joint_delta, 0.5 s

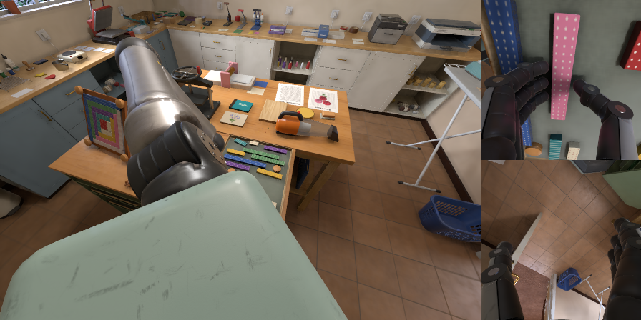R joints -3 135 20 123 -72 44 50, 390 -358 443, 0 0 -100, 0 100 0, 126, tips 0 -75 145, 23 74 147, 0 74 147, -23 74 147. L joints 26 100 -89 135 -33 -29 -26, 153 404 28, -2 -3 -100, 70 72 -4, 32, tips 0 26 145, 23 -24 147, 0 -24 147, -23 -24 147. Torso joints 866. Base. Head 64 52. Camera 84 68 727, 27 55 -79, 90 -44 0

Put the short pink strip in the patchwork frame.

R499501501500500500500500 L496489495488510497494493t500496500i500504500m500505500r500504500 B500500500 E500500
